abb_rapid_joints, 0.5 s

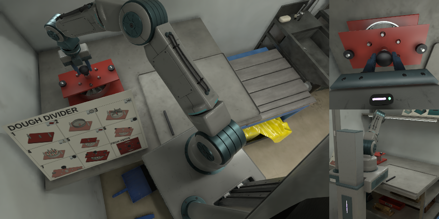R joints -8 54 31 71 -27 63 47, 639 263 145, 0 1 -100, -11 -99 -1, 40. Torso joints 608. Base. Camera 18 224 809, 36 -24 -90, -51 -86 2
MoveAbsJ [-7.8,53.6,30.6,70.5,-27.1,62.8,46.8], vmax, fine, tool0;
g_MoveTo 40.3;
Set_torso [607.9];
Set_base [0.0,0.0,0.0];

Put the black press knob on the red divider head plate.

MoveAbsJ [-8.1,53.5,30.3,70.6,-27.3,62.9,47.1], vmax, fine, tool0;
g_MoveTo 56.3;
